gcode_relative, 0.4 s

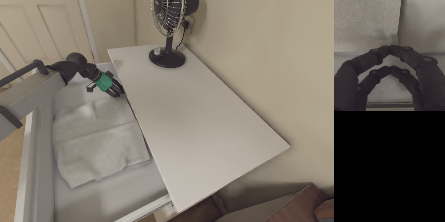R 620 -700 50, 0 -59 -81, 100 0 0, 0, tips 18 -5 147, 18 6 148, -18 6 147, -18 -6 147. Camera 13 -608 602, 55 -37 -75, -43 -89 12

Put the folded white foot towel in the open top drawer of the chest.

G91 G1 X-0.7 Y14.4 Z-0.2 A0.0 B0.0 C0.0 S30.2
M100 (thumb) 0.0 -25.6 2.1
M100 (index) 0.0 29.8 4.0
M100 (middle) 0.0 29.0 3.2
M100 (ring) 0.0 -29.3 3.9
